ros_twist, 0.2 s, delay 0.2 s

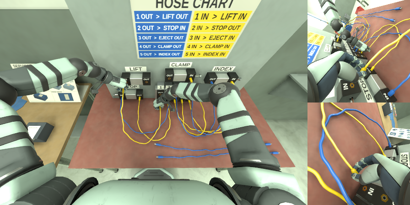R 566 -44 869, 23 -23 -95, 0 97 -24, 9, tips 12 29 104, 20 50 105, 6 50 105, -8 37 47. L 561 179 1057, 24 0 -97, 0 100 0, 7, tips 12 -27 104, 20 -46 105, 3 -46 104, -8 -36 47. Base. Head 0 54. Camera 129 1 1547, 58 0 -81, 0 -100 0

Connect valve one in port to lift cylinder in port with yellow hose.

right_twist: {linear: {x: 0.080, y: -0.009, z: -0.008}, angular: {x: 0.00, y: 0.00, z: 0.07}}
right_gripper: {position: 0.000}
right_thumb: {thumb_x: 0.000, thumb_y: 0.000, thumb_z: 0.000}
right_index: {index_x: 0.000, index_y: 0.000, index_z: 0.000}
right_middle: {middle_x: 0.000, middle_y: 0.000, middle_z: 0.000}
right_ring: {ring_x: 0.000, ring_y: 0.000, ring_z: 0.000}
left_twist: {linear: {x: 0.077, y: -0.005, z: 0.005}, angular: {x: 0.03, y: 0.12, z: -0.12}}
left_gripper: {position: 0.000}
left_thumb: {thumb_x: 0.000, thumb_y: 0.000, thumb_z: 0.000}
left_index: {index_x: 0.000, index_y: 0.000, index_z: 0.000}
left_middle: {middle_x: 0.000, middle_y: 0.000, middle_z: 0.000}
left_ring: {ring_x: 0.000, ring_y: 0.000, ring_z: 0.000}
cmd_vel: {linear: {x: 0.000, y: 0.000}, angular: {z: 0.00}}
head: {pan: 0.00, tilt: 0.00}
